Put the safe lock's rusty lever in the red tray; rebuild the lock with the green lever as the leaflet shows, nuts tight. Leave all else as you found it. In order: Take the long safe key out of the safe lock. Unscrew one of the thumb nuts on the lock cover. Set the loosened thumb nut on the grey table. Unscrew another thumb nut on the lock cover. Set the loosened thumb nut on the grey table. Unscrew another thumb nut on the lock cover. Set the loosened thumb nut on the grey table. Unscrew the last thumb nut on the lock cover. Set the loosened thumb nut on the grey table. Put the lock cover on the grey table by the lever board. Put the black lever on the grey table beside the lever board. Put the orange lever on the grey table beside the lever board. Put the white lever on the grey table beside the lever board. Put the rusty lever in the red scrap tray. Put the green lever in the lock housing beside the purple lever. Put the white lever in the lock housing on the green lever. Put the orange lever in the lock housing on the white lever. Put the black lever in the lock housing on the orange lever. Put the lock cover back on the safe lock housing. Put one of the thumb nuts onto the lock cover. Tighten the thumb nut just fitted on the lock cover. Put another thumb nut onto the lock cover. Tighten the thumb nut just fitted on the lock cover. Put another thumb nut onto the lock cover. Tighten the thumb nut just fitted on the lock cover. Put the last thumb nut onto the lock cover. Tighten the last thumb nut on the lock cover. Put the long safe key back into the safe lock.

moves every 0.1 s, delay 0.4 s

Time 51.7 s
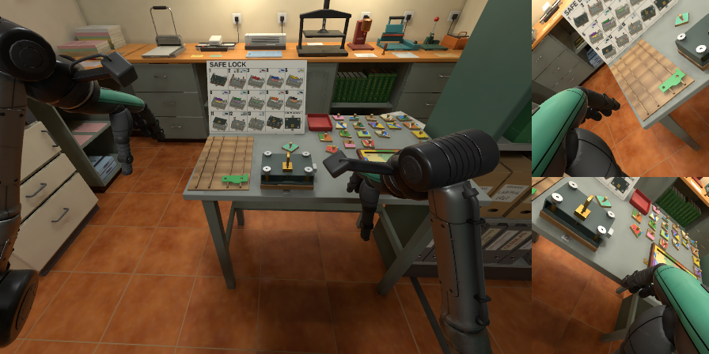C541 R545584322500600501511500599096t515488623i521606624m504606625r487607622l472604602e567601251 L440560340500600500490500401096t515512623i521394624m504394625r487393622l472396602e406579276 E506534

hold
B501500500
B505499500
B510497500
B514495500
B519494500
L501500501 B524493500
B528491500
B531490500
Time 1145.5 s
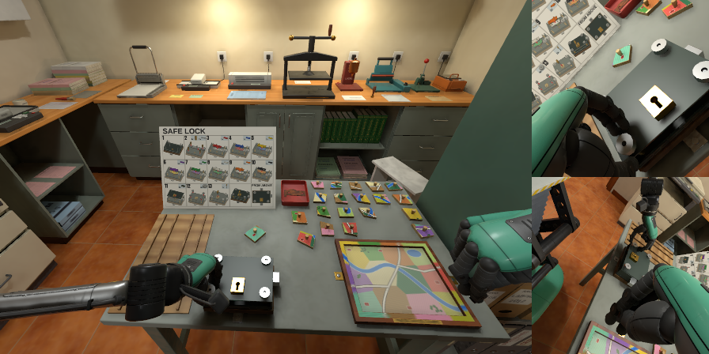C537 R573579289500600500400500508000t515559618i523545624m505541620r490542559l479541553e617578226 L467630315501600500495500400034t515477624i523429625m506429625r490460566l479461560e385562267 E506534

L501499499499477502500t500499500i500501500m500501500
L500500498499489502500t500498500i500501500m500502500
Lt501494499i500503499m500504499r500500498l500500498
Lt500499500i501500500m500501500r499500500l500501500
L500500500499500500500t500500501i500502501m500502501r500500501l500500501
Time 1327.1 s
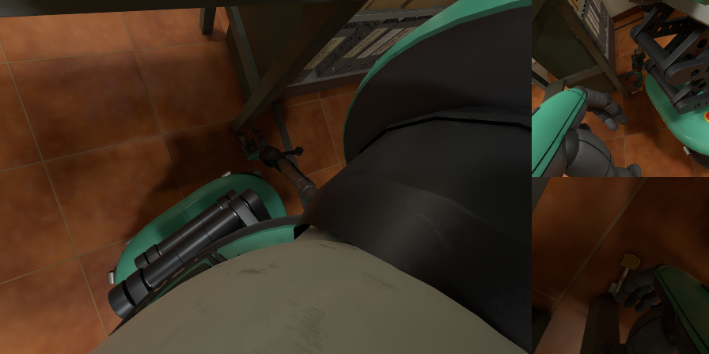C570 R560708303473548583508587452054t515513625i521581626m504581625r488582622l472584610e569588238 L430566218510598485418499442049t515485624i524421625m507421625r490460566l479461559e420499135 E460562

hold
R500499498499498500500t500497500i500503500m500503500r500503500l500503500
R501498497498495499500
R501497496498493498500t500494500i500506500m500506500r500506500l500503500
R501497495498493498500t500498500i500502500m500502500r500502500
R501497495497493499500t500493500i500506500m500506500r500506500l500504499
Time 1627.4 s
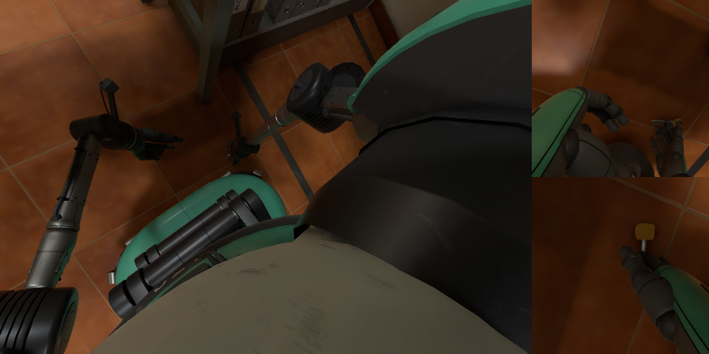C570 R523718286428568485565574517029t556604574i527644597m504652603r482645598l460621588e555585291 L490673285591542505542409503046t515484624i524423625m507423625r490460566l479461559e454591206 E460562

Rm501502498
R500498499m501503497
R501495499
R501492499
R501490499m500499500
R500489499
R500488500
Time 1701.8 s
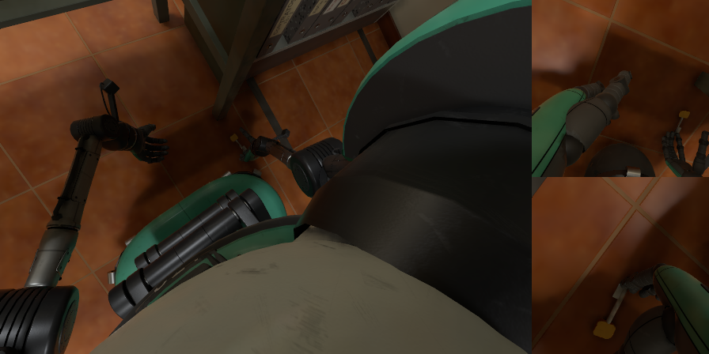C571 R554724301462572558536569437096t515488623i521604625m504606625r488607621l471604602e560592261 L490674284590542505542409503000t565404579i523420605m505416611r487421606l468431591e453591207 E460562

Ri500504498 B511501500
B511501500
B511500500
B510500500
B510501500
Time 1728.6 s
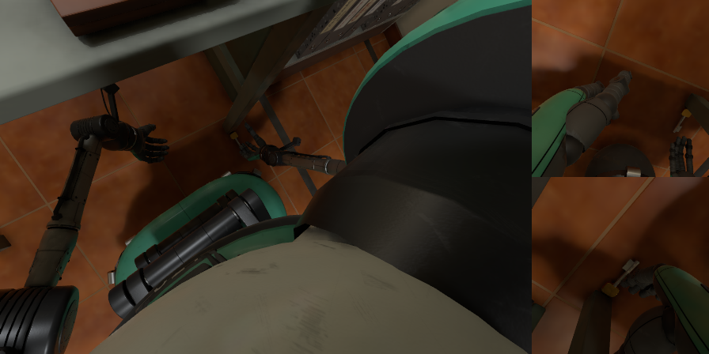C570 R553707303448544573521590461096t515488623i521606624m504606626r488607621l471604602e587584259 L490674285591542505542409503000t565404579i523420605m505416611r487421606l468431591e454591207 E460562

R500501499m500497500
Ri500499500r500497500l500499501
R501500500500500501500t500502501i500503499m500499500r500497500l500498501
R501500501t500511503i500501500m500496500r500495500l500497502
R501500501501499501500t500501500i500504499m500498500r500497500l500498501
Rt500502499i500501499m500495500r500496500l500498501
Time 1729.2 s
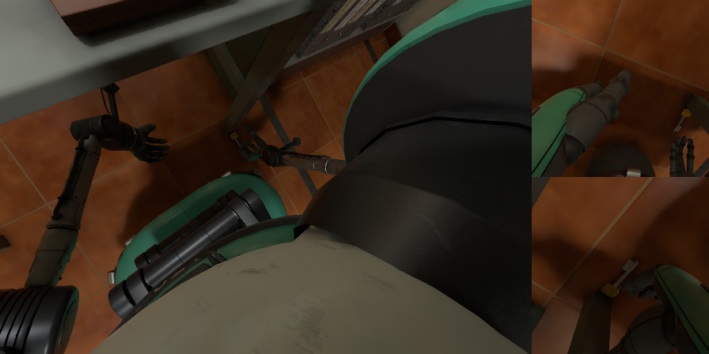C570 R553708303448544573521590461094t515491624i521598627m504603625r488603621l472601604e586584259 L490674284591542505542409503000t565404579i523420605m505416611r487421606l468431591e454591207 E460562

R500500501m500495500
Rt500502499i500497499m500495500r500496500l500497501
R500501500500500501500t500504500i500496500m500496500l500497501
Rt500505500i500496500m500495500r500496501l500498501
R501501501t500504500i500495500l500498501
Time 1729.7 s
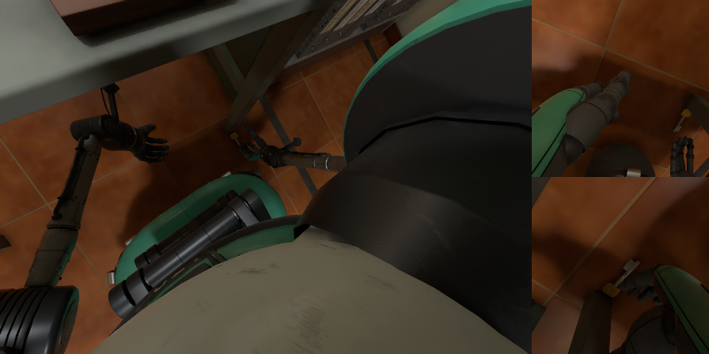C570 R553708303447543573520590462086t515497624i521599626m504597625r488597621l472597606e586584262 L490674285591542505542409503000t565404579i523420605m505416611r487421606l468431591e454591207 E460562

R500501500t500505500m500496500r500496500l500496502
R500501500t500503500i500496500l500498501
R500501499500499501500t500507500m500498500l500498501
Rt501514500i500493501m500496500
Rt500499500i500498500m500499500
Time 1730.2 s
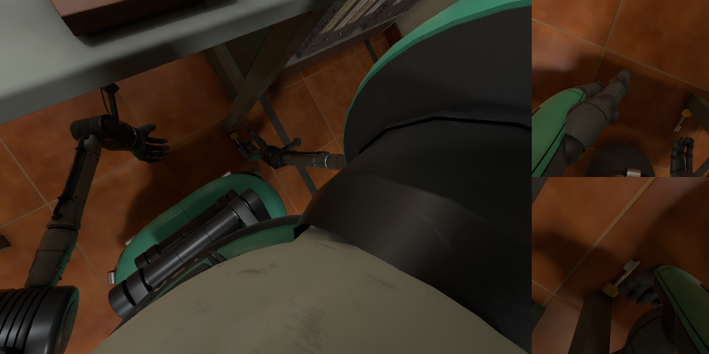C570 R553708304447542573520590462073t515503624i521592625m504590625r488592622l472593608e585584264 L490674285591542505542409503000t565404579i523420605m505416611r487421606l468431591e454591207 E460562

Rm500501500
hold
Rt500497500i500502500
Rt510506501i501511498m500505501
Rt540529496i505526494m500521500r498511500l498503499
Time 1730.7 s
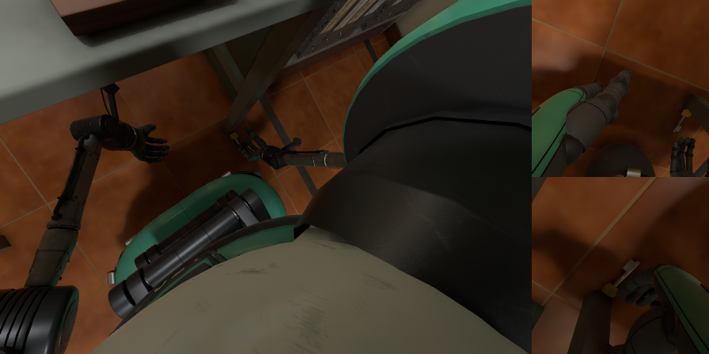C570 R553709303446542573519591462065t515508624i521588626m504588625r488590621l472591609e585584265 L490674285591542505542409503000t565404579i523420605m505416611r487421606l468431591e454591207 E460562

Rt553556480i510545479m501544493r495531494l492512494
Rt539571464i512545470m501552481r492545483l485524485
Rt516553468m501539478r492539478l482527478
Rt500528481m501522481r494526478l487519482
Rt496511492i501503496m501511488r497513487
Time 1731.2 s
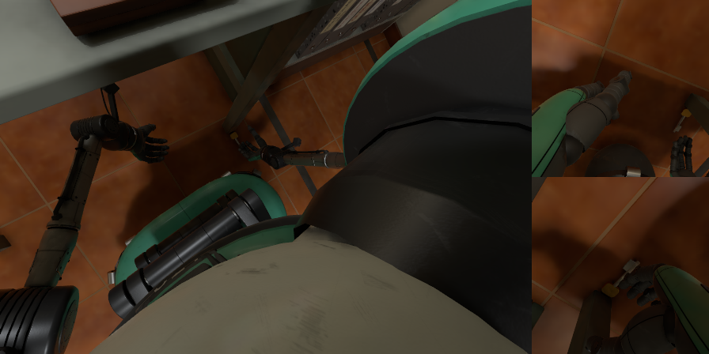C570 R553709303446542573519591462068t555532621i526617618m504613626r486604621l470595607e585584265 L490674285591542505542409503000t565404579i523420605m505416611r487421606l468431591e454591207 E460562

Rt497505497l497504493
hold
R497500501m500501499
R492500502
R484500504499499500500e494504494
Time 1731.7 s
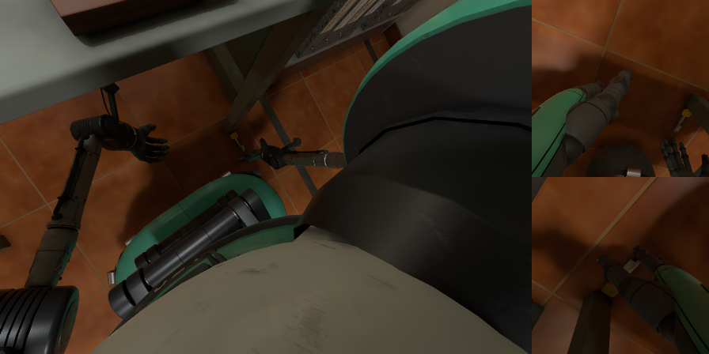C570 R553709303446542573519591462050t570586587i534646593m506656599r477648593l452621585e585584265 L490674285591542505542409503000t565404579i523420605m505416611r487421606l468431591e454591207 E460562

R478500506499498500500e492505491
R473500508499497499500e489506490
R472500511498496499500e487507490
R474498513498496498500
R481498514498496496500
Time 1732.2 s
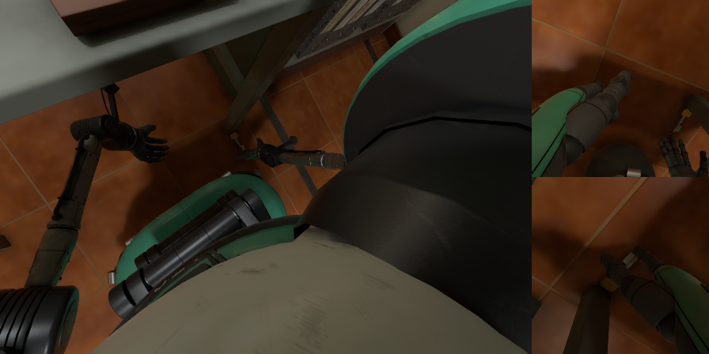C570 R547709305445543572520590462049t569587587i534646593m506657598r477648593l451622585e583585263 L490674285591542505542409503000t565404579i523420605m505416611r487421606l468431591e454591207 E460562

R487498513497497495500e483506486
R495499511496498494500e481506484
R504500506495498493500e482505484
R511501502494498493500e484504486
R516502497493499493500e485503486
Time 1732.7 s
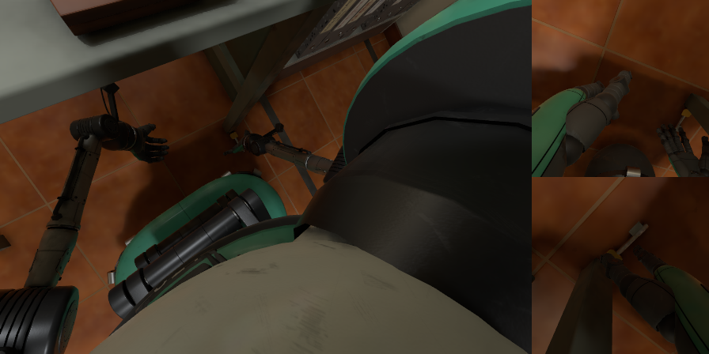C570 R535708311442548566527587460049t569587587i534646593m506657598r477648593l451622585e575589257 L490674284591542505542409503000t565404579i523420605m505416611r487421606l468431591e454591207 E460562

R518502493493500493500e487502487
R519502491494501494500e489501489
R516502491495501495500e491501492
R511501493496500497500e493501495
R506500496
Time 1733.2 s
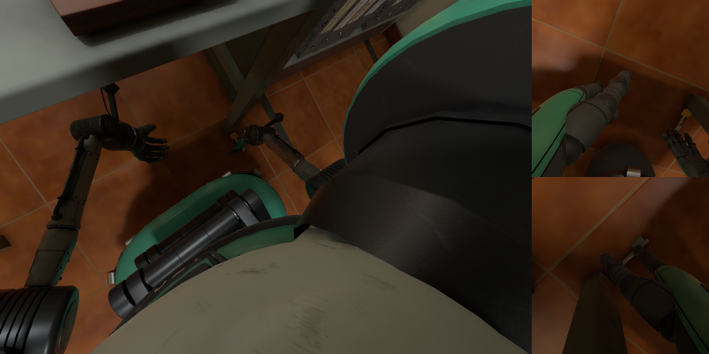C570 R541710311447563557539578451049t569587587i534646593m506657598r477648593l451622585e568591249 L490674285591542505542409503000t565404579i523420605m505416611r487421606l468431591e454591207 E460562

R502500499
R500500500500501499500
hold
R500500500500500500500
R500502500
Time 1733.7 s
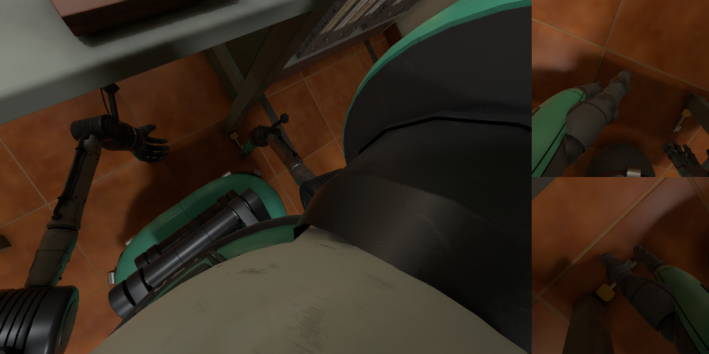C570 R547711308450568554543573447049t569587587i534646593m506657598r477648593l451622585e565591246 L490674285591542505542409503000t565404579i523420605m505416611r487421606l468431591e454591207 E460562

R499506501
R499510503
R499513502
R499513502
R499510501
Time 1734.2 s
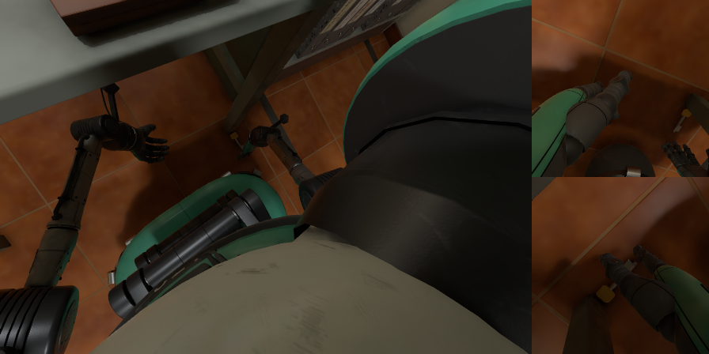C570 R547712308451568554543573446049t569587587i534646593m506657598r477648593l451622585e564591248 L490674285591542505542409503000t565404579i523420605m505416611r487421606l468431591e454591207 E460562

R500507501
R500504501
R499502501
R499501500
hold
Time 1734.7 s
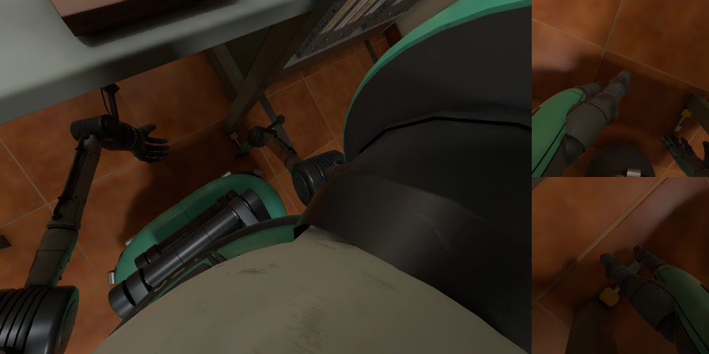C570 R546718309451568554543573446049t569587587i534646593m506657598r477648593l451622585e561592256 L490674285591542505542409503000t565404579i523420605m505416611r487421606l468431591e454591207 E460562

hold
R501500501
R501501502
R500501503
R498500504
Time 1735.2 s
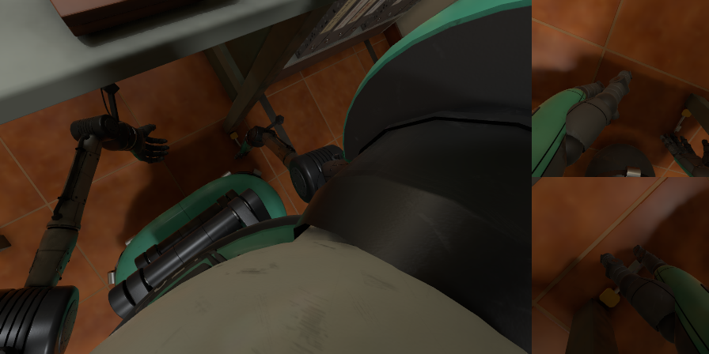C570 R546719309451569554543573446049t569587587i534646593m506657598r477648593l451622585e560592258 L490674285591542505542409503000t565404579i523420605m505416611r487421606l468431591e454591207 E460562

R497500504
R496500504
R496500504
R497500503
R497500502
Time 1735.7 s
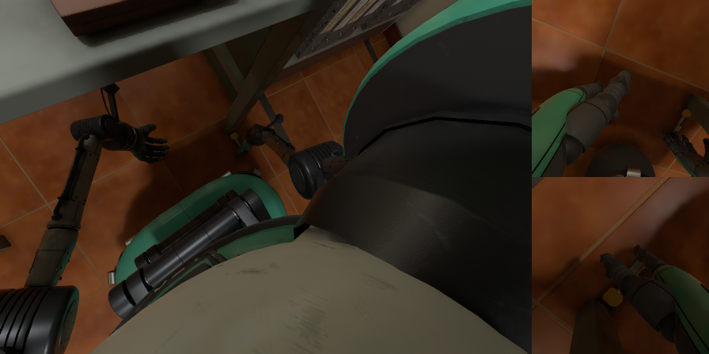C570 R546719311451569554543573446049t569587587i534646593m506657597r477648593l451622585e559592260 L490674285591542505542409503000t565404579i523420605m505416611r487421606l468431591e454591207 E460562

R497500503
R497500503
R498499503
Rm500497503
R499498500501500501500
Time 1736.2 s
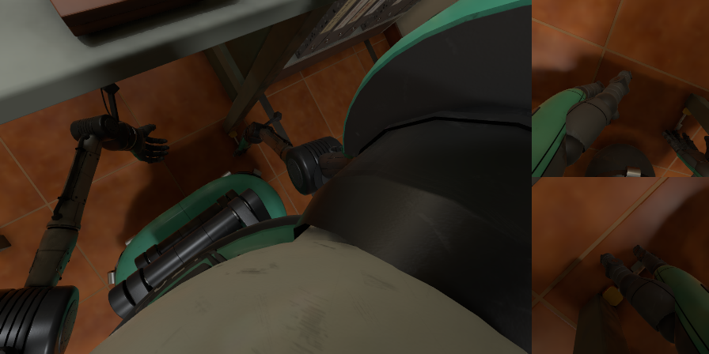C570 R544719312451569554543573446050t569587587i534646593m506658596r477648593l451622585e558592262 L490674285591542505542409503000t565404579i523420605m505416611r487421606l468431591e454591207 E460562

R499496499502500501500m500496504
R500494499502500502500m500496505
R501493500503500503500m500496506
R502492500504500503500m501496506
R501490498504500503500m501495507
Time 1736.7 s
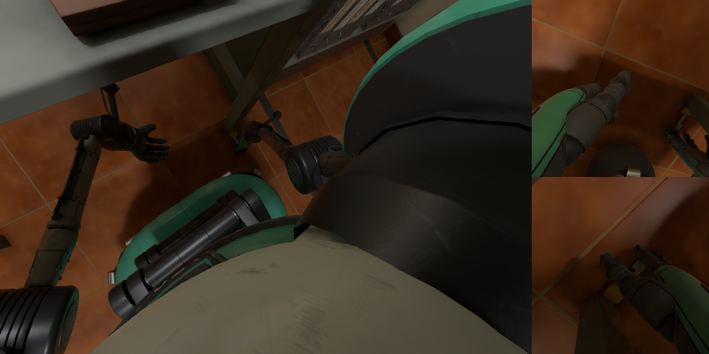C570 R544719312451568554543573447050t569587587i534646593m505659595r477648593l451622585e558592261 L490674285591542505542409503000t565404579i523420605m505416611r487421606l468431591e454591207 E460562

R501488498505500504500
R501487499506501505500m501495507
R501486499507501505500m501495507e518495484
R501484498507500506500m501494508e524493486
R501484497507500506500e526492489
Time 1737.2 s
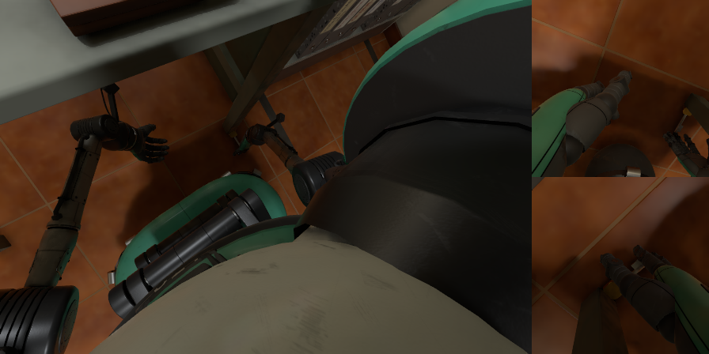C570 R544714312448563558539578451050t569587587i534646593m506658596r477648593l451622585e563592253 L490674285591542505542409503000t565404579i523420605m505416611r487421606l468431591e454591207 E460562

R501484498507500506500m500493509e526491493
R501485499507500506500e527490498
R500485500508500507500e527490502
R500485500508500507500e524490503
R501485501508500507500m501493508e518492500
